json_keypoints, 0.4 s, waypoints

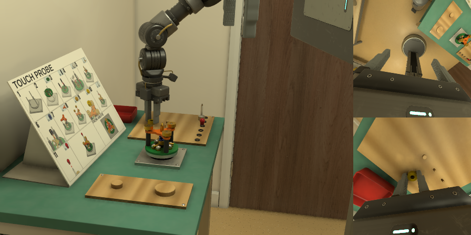R 418 -577 17, 0 0 -100, -65 76 0, 25. L 366 127 452, 0 0 -100, 0 -100 0, 110. Camera 638 967 592, -18 -92 -34, -98 18 3
{"right": {"points": [418.4, -576.9, 136.9, 432.5, -593.8, 16.9, 403.6, -560.0, 16.9]}, "left": {"points": [365.8, 127.5, 572.2, 365.8, 62.5, 452.2, 365.6, 192.5, 452.2]}}

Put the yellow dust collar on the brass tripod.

{"right": {"points": [418.3, -575.2, 143.2, 431.3, -590.9, 23.2, 404.6, -559.6, 23.2]}, "left": {"points": [365.5, 127.4, 572.3, 365.8, 62.3, 452.3, 365.1, 192.3, 452.2]}}
